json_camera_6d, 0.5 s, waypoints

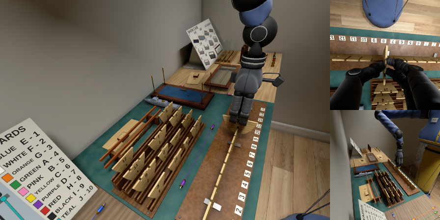R 254 26 552, 5 85 53, -53 47 -71, 0, tips 0 -10 175, 15 11 178, -15 11 178. Base. Camera 509, -12 -79 -59
{"arm": {"position": [0.254, 0.026, 0.552], "rotation": [0.848, 0.240, -0.473, -0.528, 0.471, -0.707], "gripper": 0.000, "thumb": [0.000, -0.010, 0.175], "index": [0.015, 0.011, 0.178], "middle": [-0.015, 0.011, 0.178]}, "base": [0.000, 0.000, 0.000]}

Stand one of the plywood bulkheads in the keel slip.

{"arm": {"position": [0.254, 0.031, 0.555], "rotation": [0.848, 0.242, -0.472, -0.528, 0.470, -0.708], "gripper": 0.000, "thumb": [0.000, 0.012, 0.163], "index": [0.015, -0.009, 0.169], "middle": [-0.015, -0.009, 0.169]}, "base": [0.000, 0.000, 0.000]}
